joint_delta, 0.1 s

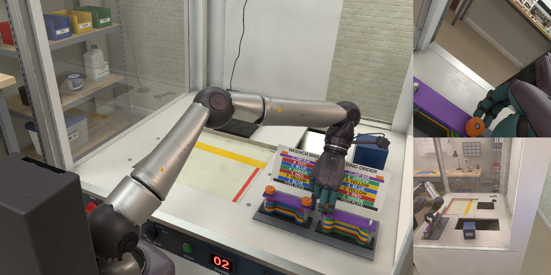R joints 15 60 -49 52 12 105 126, 455 -365 88, -1 0 -100, -100 0 1, 15, tips 8 33 123, 23 65 125, 6 61 123, -10 43 56, -22 42 51. Torso joints 605. Base. Camera -337 -417 693, 78 40 -49, 46 -89 1

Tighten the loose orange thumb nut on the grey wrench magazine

R504502499495501500504503t500498500i500502500m500502500r500500500l500500500
